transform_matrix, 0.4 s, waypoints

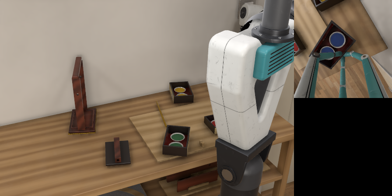R 434 -643 67, -1 25 -97, 5 -97 -25, 0, tips 0 -9 197, 2 3 199, -4 2 199. Base. Camera -393 725 878, 61 -61 -50, -71 -70 -1
matrix: 0.998 0.054 -0.013 0.434 0.055 -0.965 0.254 -0.643 0.002 -0.255 -0.967 0.067; gripper: 0.000; thumb: 0.000 -0.009 0.197; index: 0.002 0.003 0.199; middle: -0.004 0.002 0.199
base: 0.000 0.000 0.000

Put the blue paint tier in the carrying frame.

matrix: 0.990 -0.136 0.022 0.477 -0.138 -0.967 0.213 -0.520 -0.008 -0.214 -0.977 0.111; gripper: 0.077; thumb: 0.000 0.029 0.177; index: -0.047 -0.027 0.161; middle: 0.045 -0.025 0.162
